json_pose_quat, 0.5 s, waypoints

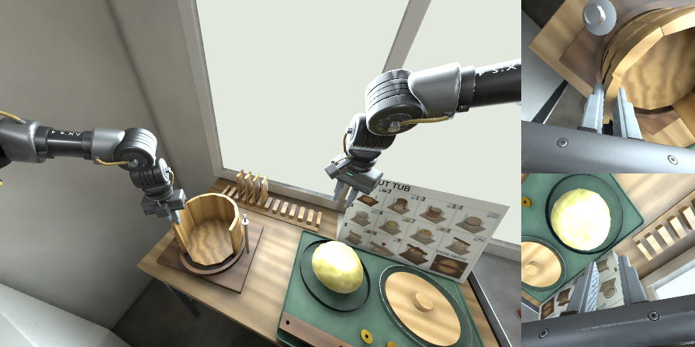R 500 -193 315, -1 -1 -100, 70 71 -1, 25. L 471 334 189, 0 0 -100, 31 -95 -1, 12. Base. Camera 136 8 682, 78 7 -62, 9 -100 0
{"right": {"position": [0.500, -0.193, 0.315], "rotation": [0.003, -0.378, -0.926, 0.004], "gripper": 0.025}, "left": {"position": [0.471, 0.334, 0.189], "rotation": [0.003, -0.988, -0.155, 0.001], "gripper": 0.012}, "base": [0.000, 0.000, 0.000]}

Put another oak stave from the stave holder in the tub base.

{"right": {"position": [0.500, -0.194, 0.314]}, "left": {"position": [0.471, 0.333, 0.177], "rotation": [0.002, -0.988, -0.155, 0.000], "gripper": 0.000}, "base": [0.000, 0.000, 0.001]}
